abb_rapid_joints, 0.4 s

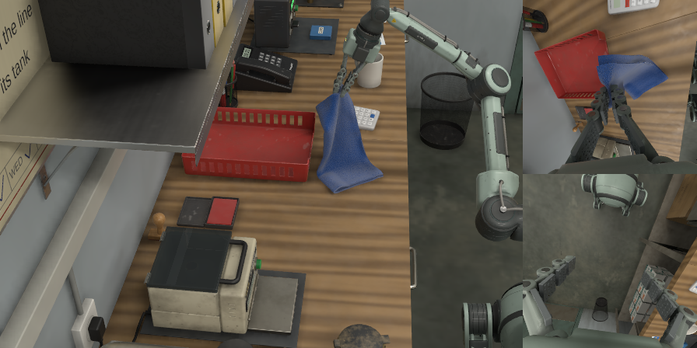R joints 148 4 -115 61 148 -105 52, 481 28 242, 0 0 -100, 0 100 0, 116. L joints 120 1 61 75 -116 -102 89, 390 605 233, 0 35 -94, 0 -94 -35, 6. Torso joints 173. Camera -1293 550 1256, 78 13 -61, 14 -99 -3
T_ROB_R: MoveAbsJ [147.6,3.9,-114.5,61.2,148.0,-104.9,52.0], vmax, fine, tool0;
T_ROB_R: g_MoveTo 116.0;
T_ROB_L: MoveAbsJ [119.8,0.5,61.1,74.9,-116.0,-101.5,89.1], vmax, fine, tool0;
T_ROB_L: g_MoveTo 5.9;
Set_torso [173.4];

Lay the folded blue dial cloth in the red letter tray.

T_ROB_L: MoveAbsJ [118.1,7.2,62.5,67.2,-111.2,-94.4,93.0], vmax, fine, tool0;
T_ROB_L: g_MoveTo 5.2;
